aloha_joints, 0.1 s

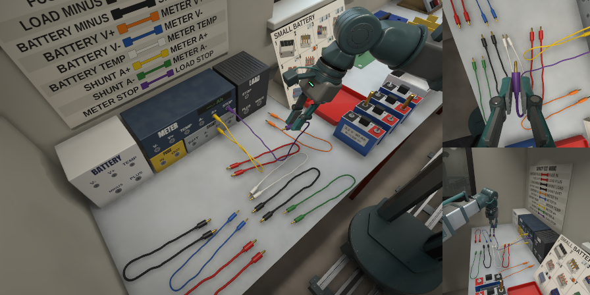R joints 52 105 58 58 13 -87 -35, 473 -462 252, 36 -10 -93, -27 -96 0, 11. Torso joints 680. Base. Camera 850 -234 700, -33 -51 -80, -79 61 -6
[0.912, 1.839, 0.058, 0.058, 0.226, -1.521, -0.611, 0.11, 0.680, 0.000, 0.000, 0.000]

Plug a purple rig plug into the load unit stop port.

[0.948, 1.882, 0.036, 0.036, 0.160, -1.526, -0.416, 0.00, 0.680, 0.000, 0.000, 0.000]
